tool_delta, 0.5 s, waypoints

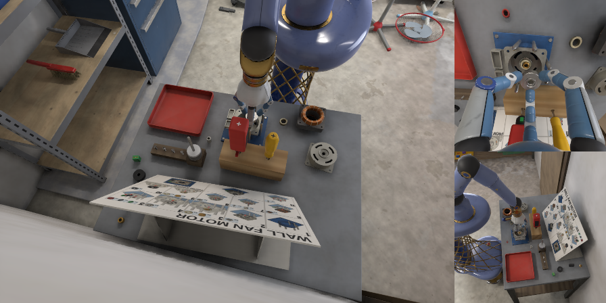R 44 588 401, -1 100 -3, 77 -1 -64, 32, tips 0 -24 146, 22 12 146, -20 12 146. Base. Camera 688, -4 90 43, 100 5 0

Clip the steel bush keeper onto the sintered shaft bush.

R498487524501500500486t500503499i496497498m504497498 B500500500
